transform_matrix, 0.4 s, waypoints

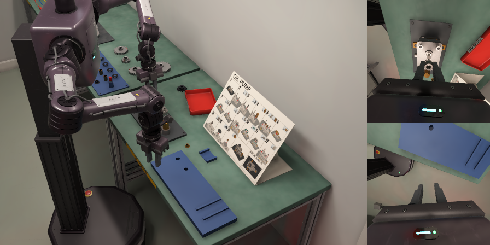R 373 -345 171, 0 0 -100, 82 -58 0, 29. L 337 130 140, 8 -15 -99, 87 50 0, 20. Base. Camera 490 -1447 1256, 0 77 -63, 100 0 0
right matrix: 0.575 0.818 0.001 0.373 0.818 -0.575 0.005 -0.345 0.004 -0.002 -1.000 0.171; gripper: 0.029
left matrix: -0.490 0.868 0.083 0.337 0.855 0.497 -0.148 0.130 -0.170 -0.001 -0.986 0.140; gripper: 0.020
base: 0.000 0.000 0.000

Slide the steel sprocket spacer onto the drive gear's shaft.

right matrix: 0.577 0.817 0.001 0.373 0.817 -0.577 0.000 -0.345 0.001 0.001 -1.000 0.171
left matrix: -0.490 0.868 0.083 0.336 0.855 0.497 -0.148 0.130 -0.169 -0.001 -0.986 0.132; gripper: 0.000
base: 0.000 0.000 -0.001
